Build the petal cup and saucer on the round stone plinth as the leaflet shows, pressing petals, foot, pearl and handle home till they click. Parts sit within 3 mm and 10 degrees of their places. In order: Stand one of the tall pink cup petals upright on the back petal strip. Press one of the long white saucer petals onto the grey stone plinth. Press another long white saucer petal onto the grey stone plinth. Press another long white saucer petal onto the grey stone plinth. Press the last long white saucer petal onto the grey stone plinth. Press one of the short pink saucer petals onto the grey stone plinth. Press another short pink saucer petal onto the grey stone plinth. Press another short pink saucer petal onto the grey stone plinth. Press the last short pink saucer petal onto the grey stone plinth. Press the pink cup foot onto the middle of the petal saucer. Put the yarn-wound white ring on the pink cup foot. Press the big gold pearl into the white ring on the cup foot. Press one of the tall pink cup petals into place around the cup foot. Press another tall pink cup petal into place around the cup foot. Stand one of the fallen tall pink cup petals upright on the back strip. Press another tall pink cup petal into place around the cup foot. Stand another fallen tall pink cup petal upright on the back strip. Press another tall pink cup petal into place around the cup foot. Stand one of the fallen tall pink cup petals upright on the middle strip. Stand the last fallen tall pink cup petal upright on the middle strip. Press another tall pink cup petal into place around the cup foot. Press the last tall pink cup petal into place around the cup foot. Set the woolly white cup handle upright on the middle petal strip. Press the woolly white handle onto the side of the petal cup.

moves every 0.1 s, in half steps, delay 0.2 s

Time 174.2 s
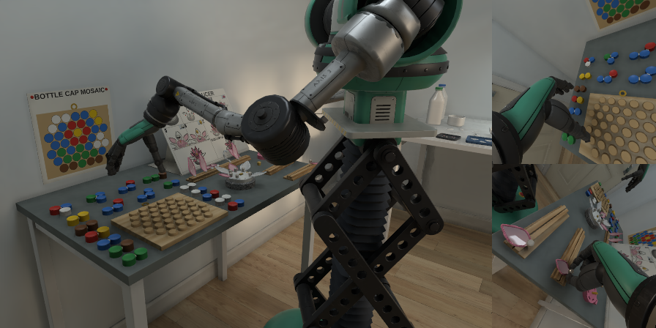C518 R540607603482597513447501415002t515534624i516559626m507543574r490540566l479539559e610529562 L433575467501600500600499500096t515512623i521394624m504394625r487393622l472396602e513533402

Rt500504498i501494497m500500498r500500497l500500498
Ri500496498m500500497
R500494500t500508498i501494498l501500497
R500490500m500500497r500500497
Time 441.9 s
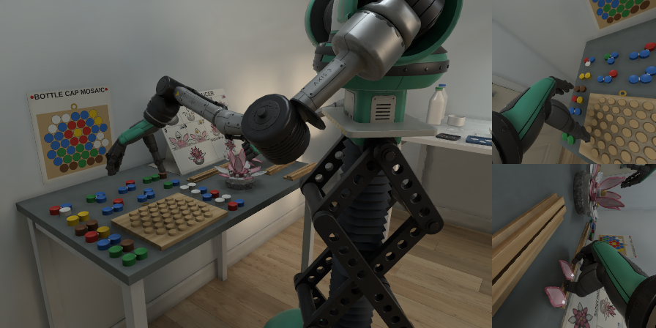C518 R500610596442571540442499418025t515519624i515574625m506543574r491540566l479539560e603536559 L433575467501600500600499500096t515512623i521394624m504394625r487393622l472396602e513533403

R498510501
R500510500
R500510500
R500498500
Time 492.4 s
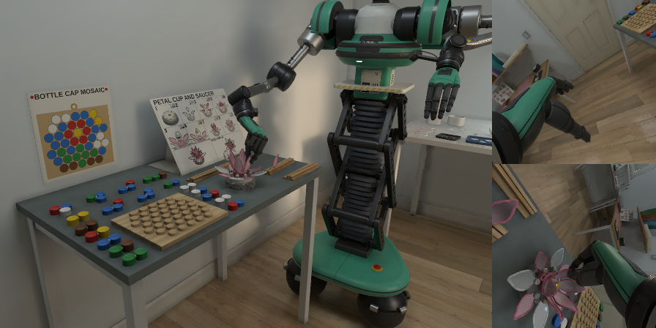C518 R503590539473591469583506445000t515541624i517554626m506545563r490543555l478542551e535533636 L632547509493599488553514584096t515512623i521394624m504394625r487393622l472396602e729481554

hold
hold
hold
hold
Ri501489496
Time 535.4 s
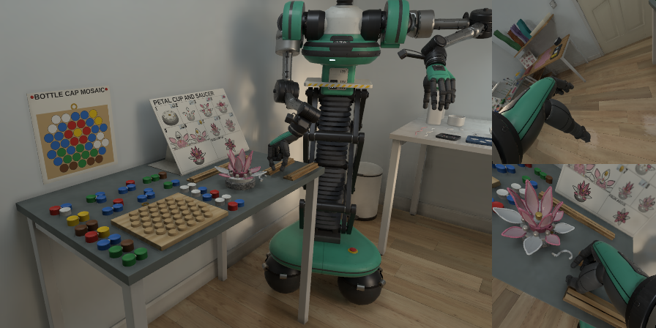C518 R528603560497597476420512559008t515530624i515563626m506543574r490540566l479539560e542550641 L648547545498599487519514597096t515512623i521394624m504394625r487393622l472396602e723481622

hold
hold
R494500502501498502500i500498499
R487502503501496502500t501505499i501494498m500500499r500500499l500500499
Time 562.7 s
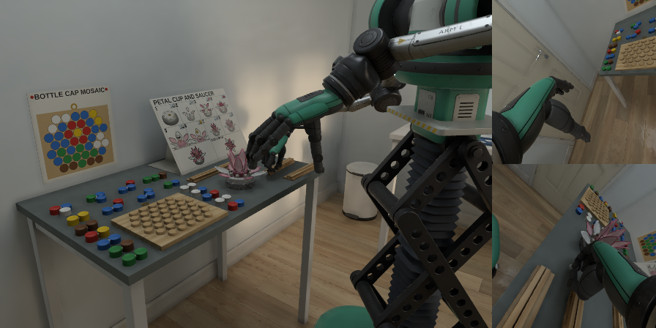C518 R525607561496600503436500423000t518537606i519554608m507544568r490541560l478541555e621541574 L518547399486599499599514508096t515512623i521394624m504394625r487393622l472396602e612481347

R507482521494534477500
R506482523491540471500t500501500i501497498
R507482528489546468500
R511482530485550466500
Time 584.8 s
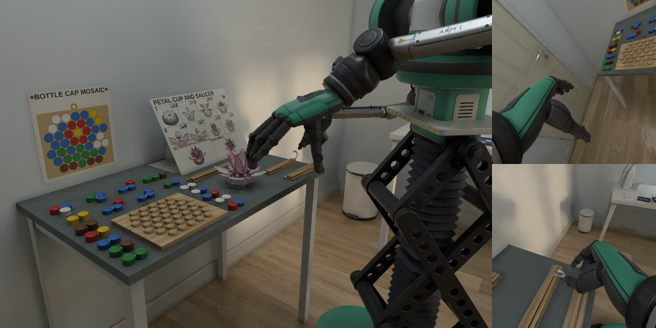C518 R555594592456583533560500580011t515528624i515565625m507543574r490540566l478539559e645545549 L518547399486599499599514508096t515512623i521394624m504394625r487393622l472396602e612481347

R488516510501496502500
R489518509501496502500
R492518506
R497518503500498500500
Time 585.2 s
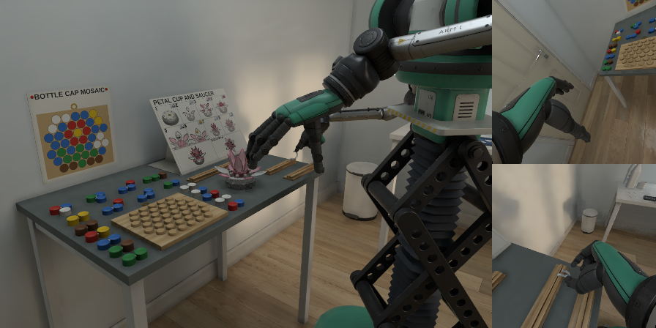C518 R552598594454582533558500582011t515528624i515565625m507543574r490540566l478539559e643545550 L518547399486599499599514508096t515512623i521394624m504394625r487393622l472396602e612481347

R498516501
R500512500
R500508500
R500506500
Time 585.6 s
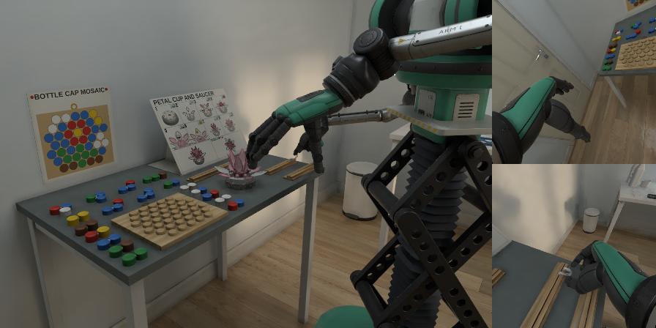C518 R552601594454582532557500582011t515528624i515565625m507543574r490540566l478539559e643546550 L518547399486599499599514508096t515512623i521394624m504394625r487393622l472396602e612481347

hold
hold
Ri500501500
Rt500504500i500496500
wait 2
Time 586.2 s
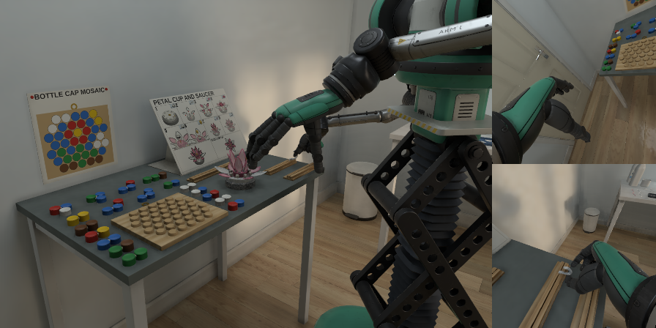C518 R552602594454582532557500582012t515528624i516565625m507543574r490540566l478539559e643546550 L518547399486599499599514508096t515512623i521394624m504394625r487393622l472396602e612481347

Rt500503500i500496500
Rt500503500i500496500
Ri500496500
Rt500503500i501496500
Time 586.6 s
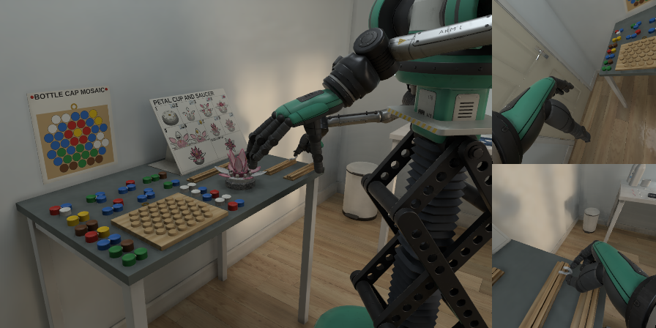C518 R552602594454582532557500582005t515532624i516560625m507543574r490540566l478539559e643546550 L518547399486599499599514508096t515512623i521394624m504394625r487393622l472396602e612481347

Rt500503500i501496500
Rt500503500i501496500
Rt499503500i500496500
Rt499504500i500496500
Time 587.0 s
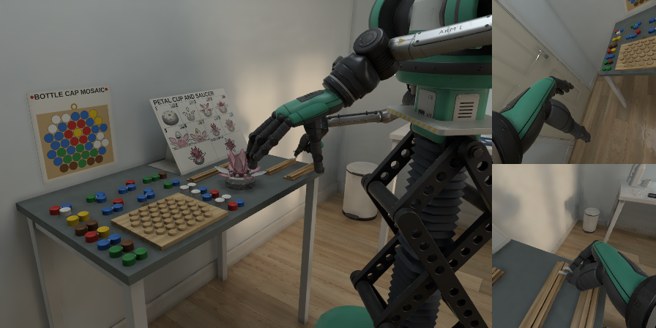C518 R552602594454582532557500582000t516536624i517556625m507543574r490540566l478539559e643546550 L518547399486599499599514508096t515512623i521394624m504394625r487393622l472396602e612481347

Rt500502499i500497499r500500499
Rt501502499m500500498r500500497l501500498
Rt501505499i501495498m500500497
Rr500500497l501500497
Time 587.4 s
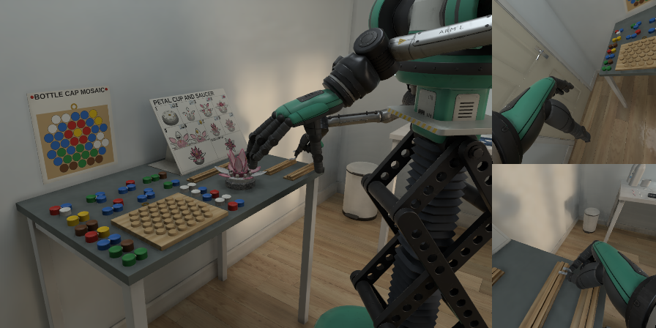C518 R552601594454582532557500582000t515536624i516554626m507543574r490540565l478539559e643546550 L518547399486599499599514508096t515512623i521394624m504394625r487393622l472396602e612481347

Rm500500497r500501498l500501498
hold
R500496500
R500490500
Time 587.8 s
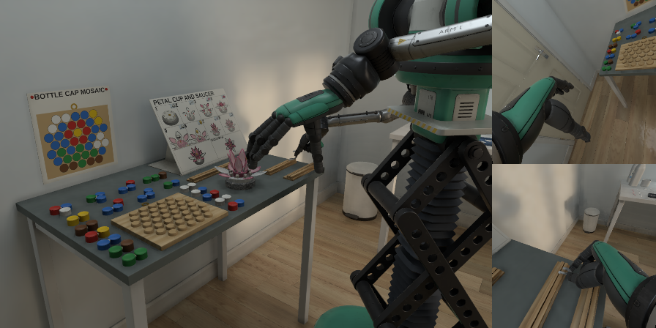C518 R552601594454582532557500582000t515537625i516554626m507544570r490541562l479540556e643546550 L518547399486599499599514508096t515512623i521394624m504394625r487393622l472396602e612481347

R500484500
R500480500e504496507
R500480500
R500486500
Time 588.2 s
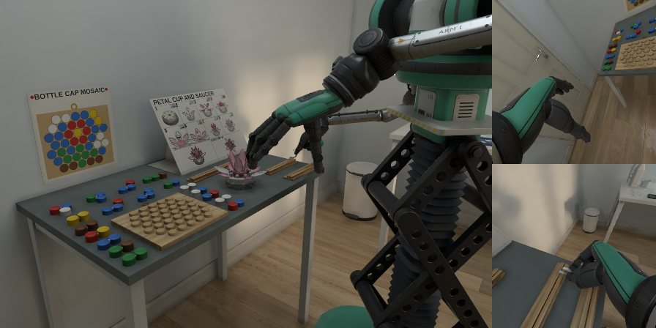C518 R552598594453582532557500582000t515537625i516554626m507544569r490541562l479540556e643545550 L518547399486599499599514508096t515512623i521394624m504394625r487393622l472396602e612481347

R500492500
hold
hold
hold
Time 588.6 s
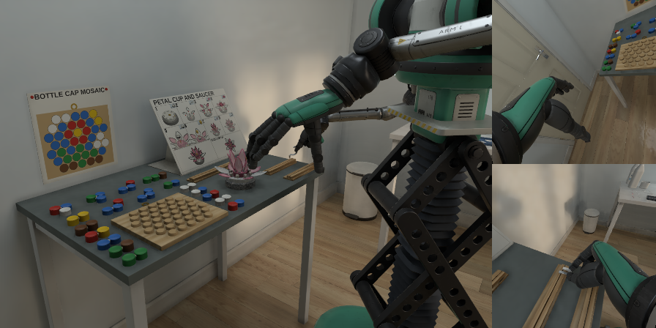C518 R552597594454582532557500582000t515537625i516554626m507544569r490541562l479540556e643545551 L518547399486599499599514508096t515512623i521394624m504394625r487393622l472396602e612481347

R500492500t501506498i501494498m500500499r500500499
R497484500l500500499
R491478495500498500500m500500498r500500498
R481474490501494502500t500506498
R473474483501484504500
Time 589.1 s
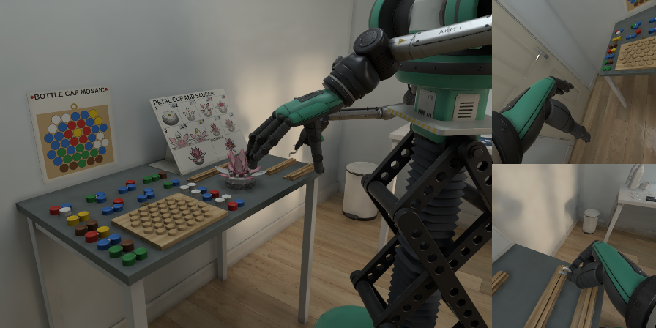C518 R551594593453582532557500582000t515538624i516554626m507544568r490541561l478540555e643545551 L518547399486599499599514508096t515512623i521394624m504394625r487393622l472396602e612481347

R469476481501470504500e514484527
R465480477499456506500e525472539
R460482473499448508500e528464547
R456484472498442510500e526456554
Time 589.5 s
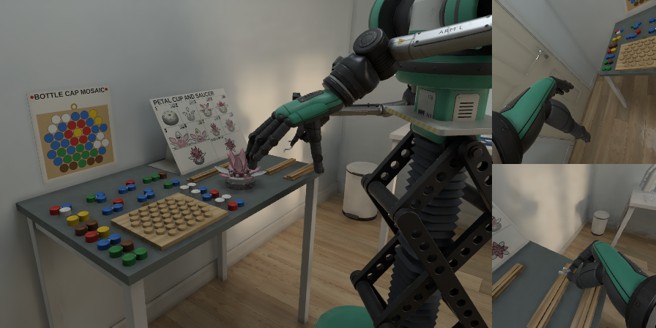C518 R545589590446581523540501591000t515538624i516554626m507544567r490541560l478540555e645543555 L518547399486599499599514508096t515512623i521394624m504394625r487393622l472396602e612481347

R453486471498436510500e522450565
R452490470498432510500e514444571
R452492470495430509500e502440578
R451492473493430511500e486436584
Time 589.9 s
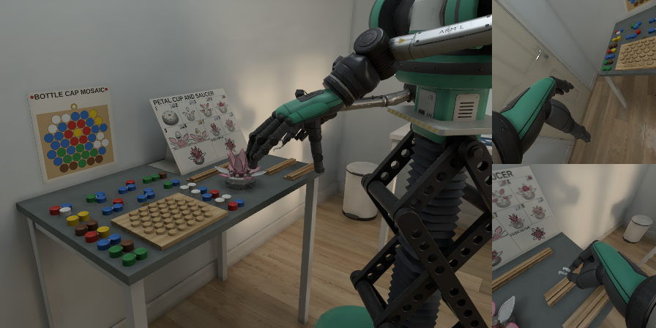C518 R533586582436577492492504600000t515538624i516554626m507544567r490541560l478540555e649533567 L518547399486599499599514508096t515512623i521394624m504394625r487393622l472396602e612481347

R450496474492432509500e469432591
R449498472491432508500
R446500472489432506500
R447506471491438505500
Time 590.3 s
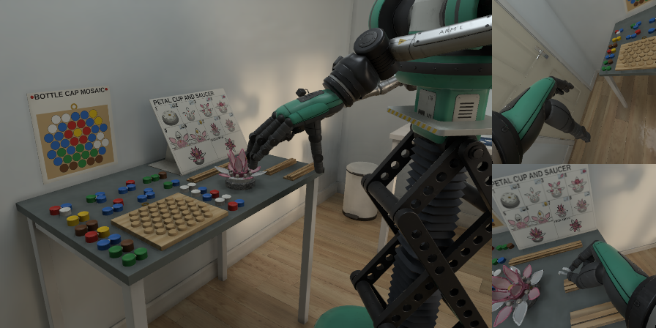C518 R524585576442572463452506587000t515538624i516554626m507544567r490541560l478540555e643520585 L518547399486599499599514508096t515512623i521394624m504394625r487393622l472396602e612481347

R449508472493444504500
R457512476494456502500
R463514481496468501500
R474516485497484500500
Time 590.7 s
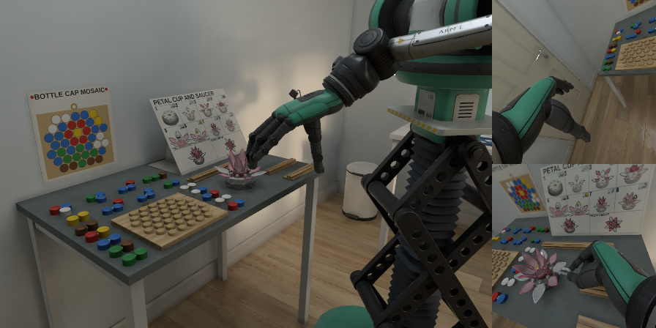C518 R513587568461568438420509559000t515538624i516554626m507544567r490541560l478540555e623509598 L518547399486599499599514508096t515512623i521394624m504394625r487393622l472396602e612481347

R483516488
R492514491500500500500
R496508495
Rt502505498l501500499
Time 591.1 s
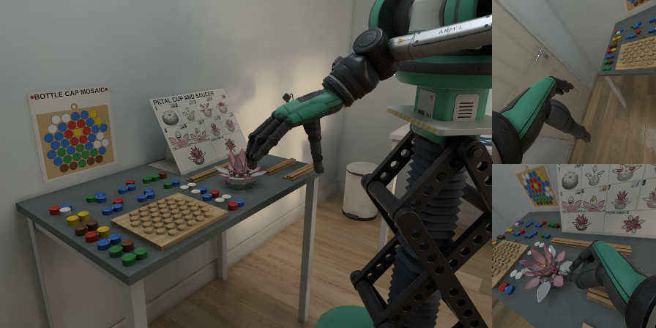C518 R510590565464567435417509556000t515538624i516554626m507544567r490541560l478540555e616510599 L518547399486599499599514508096t515512623i521394624m504394625r487393622l472396602e612481347

R500502500
hold
hold
hold
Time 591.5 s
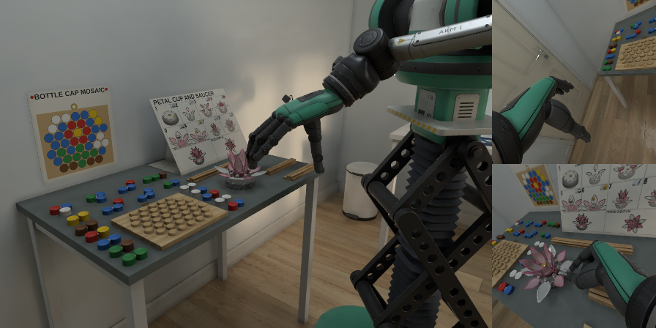C518 R510591565464567435417509556000t516538624i516554626m507544567r490541560l479540554e616510598 L518547399486599499599514508096t515512623i521394624m504394625r487393622l472396602e612481347

R495500494500502500500
R490502490500506503500
R484502487500508503500
R484502487500508503500
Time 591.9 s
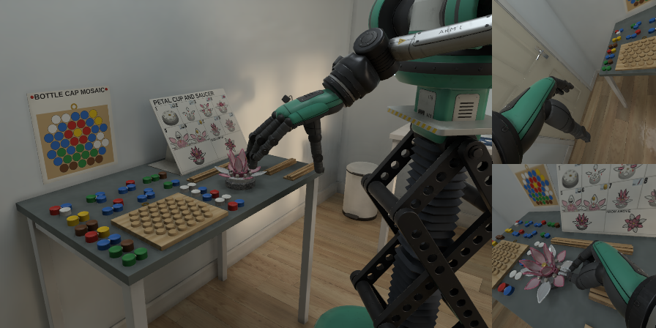C518 R509591564462567436419508558000t516538624i516554626m507544567r490541560l479540554e617512598 L518547399486599499599514508096t515512623i521394624m504394625r487393622l472396602e612481347

R488500489500508503500
R494502492
R496500495
hold
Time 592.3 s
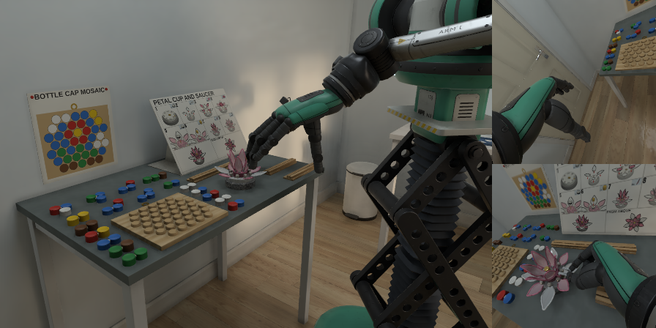C518 R506591562458566438421508561000t516538624i516554626m507544567r490541560l479540554e618518595 L518547399486599499599514508096t515512623i521394624m504394625r487393622l472396602e612481347

hold
R499502496499502506500
R498504494500504510500
R498504494502504512500
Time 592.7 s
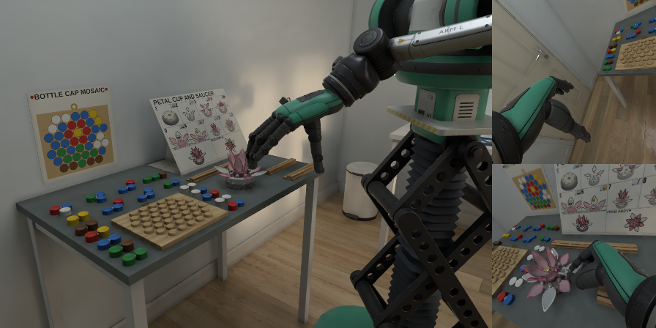C518 R506592561456565438422506562000t516538624i516554626m507544567r490541560l479540554e618519594 L518547399486599499599514508096t515512623i521394624m504394625r487393622l472396602e612481347

R499502496503504510500
R500502497
R500502497501502504500
hold
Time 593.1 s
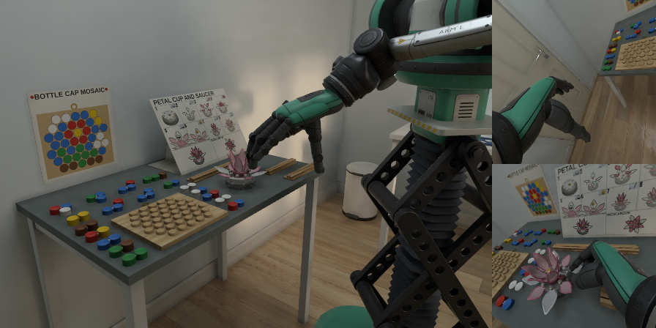C518 R506592561452564440423501563000t516538624i516554626m507544567r490541560l479540554e623526589 L518547399486599499599514508096t515512623i521394624m504394625r487393622l472396602e612481347

hold
hold
R500498497502500499500t500506499i501494498
R500498497503500497500
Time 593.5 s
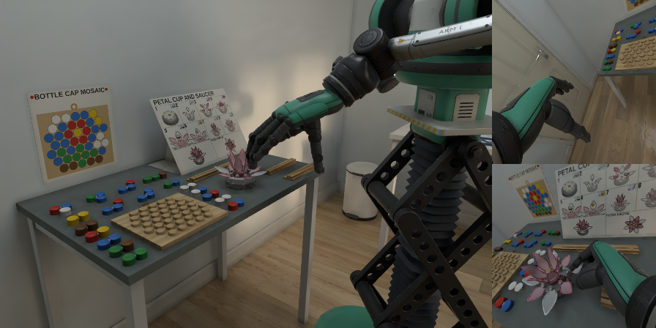C518 R506592561450563440423500564000t516538624i516554626m507544567r490541560l479540554e624527588 L518547399486599499599514508096t515512623i521394624m504394625r487393622l472396602e612481347

R499498498505500496500
R499500498505500496500
R499498498t500505499
R499500498502500499500i501494499l500500501
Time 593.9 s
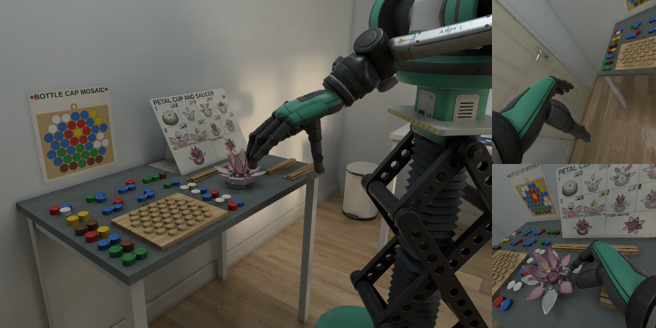C518 R506592560452566442423500564000t515538624i517554626m507544567r490541560l479540554e623526589 L518547399486599499599514508096t515512623i521394624m504394625r487393622l472396602e612481347

hold
Rm500500501
hold
R499500498
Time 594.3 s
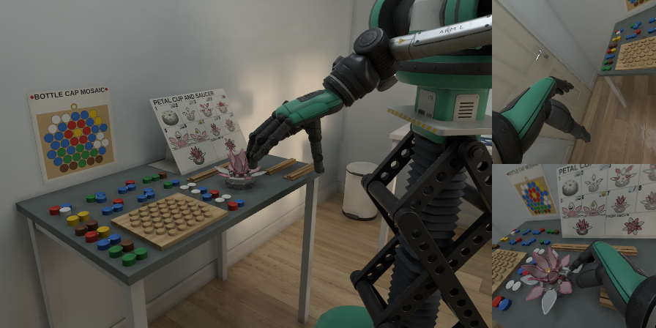C518 R506592560452567443423500564000t515537625i517553626m507544568r490541560l479540555e623526589 L518547399486599499599514508096t515512623i521394624m504394625r487393622l472396602e612481347

hold
R502498499
Rt501506498
R503498500m500500499
hold
Rt501505498
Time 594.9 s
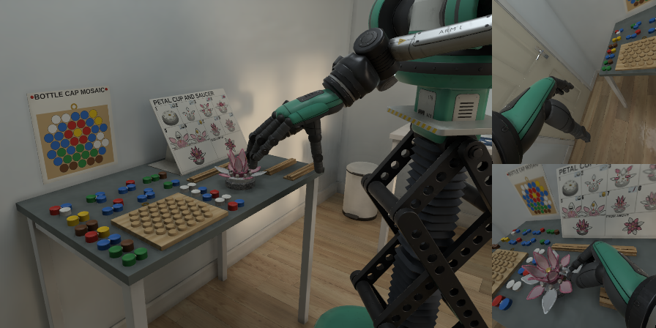C518 R506592560452566443423500564000t515538625i517553626m507544568r490541560l479540555e623526589 L518547399486599499599514508096t515512623i521394624m504394625r487393622l472396602e612481347

hold
hold
R503500500
hold
hold
